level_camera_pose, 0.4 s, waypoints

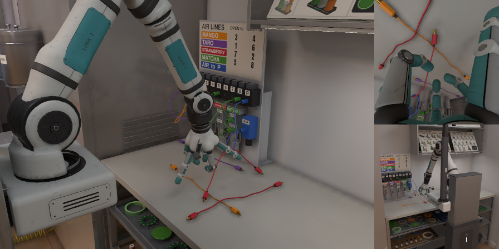R 55 487 1016, 9 97 24, -43 -18 88, 31, tips 0 -23 132, 111 -36 131, 14 19 133, -14 19 132, -113 -37 129. Base. Camera 594, 0 32 95, 100 0 0
R514622504509597524457482588031t500500500i500500500m500500500r500500500l500500500 B500500500

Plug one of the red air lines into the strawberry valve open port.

R514628500502600509421495562030t500500501i502499498l501500500
